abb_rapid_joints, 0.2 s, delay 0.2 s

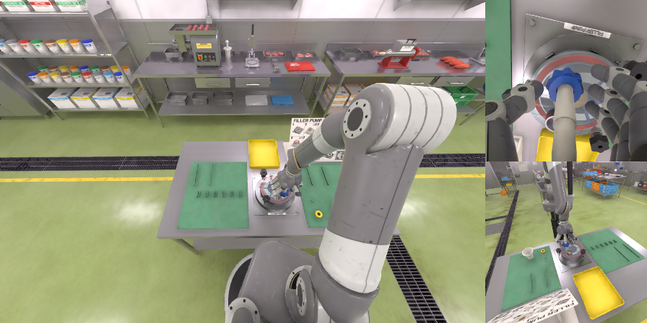R joints -16 30 5 125 -14 28 -104, 462 150 131, 0 0 -100, -56 83 0, 63, tips 0 -44 176, 30 41 178, 0 42 178, -30 41 178. Torso joints 906. Base. Camera 8 188 911, 55 25 -80, 41 -91 0
MoveAbsJ [-15.7,30.4,5.4,125.2,-14.0,28.4,-104.5], vmax, fine, tool0;
g_MoveTo 62.9;
Set_thumb [0.0,-44.1,175.7];
Set_index [30.3,41.5,178.2];
Set_middle [0.0,42.1,178.0];
Set_ring [-30.3,41.4,178.4];
Set_torso [905.9];
Set_base [0.0,0.0,0.0];

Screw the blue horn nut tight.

MoveAbsJ [-6.0,31.5,16.0,125.3,-27.3,29.3,-140.2], vmax, fine, tool0;
g_MoveTo 62.3;
Set_thumb [0.0,-43.7,175.6];
Set_index [30.3,41.8,178.4];
Set_middle [0.0,41.8,178.0];
Set_ring [-30.3,41.5,178.4];
